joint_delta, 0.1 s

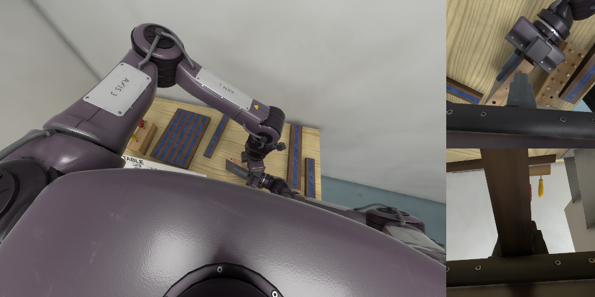R joints 29 37 -103 74 33 43 47, 354 8 111, 25 97 0, -97 25 0, 22. L joints 90 3 -113 102 -67 -5 -62, 342 -41 196, 0 0 -100, -94 -34 0, 0. Torso joints 821. Base. Camera 114 14 791, 42 11 -90, 25 -97 0

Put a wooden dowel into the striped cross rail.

R501499500499499500501478 L495500496497504495497500 B500500500
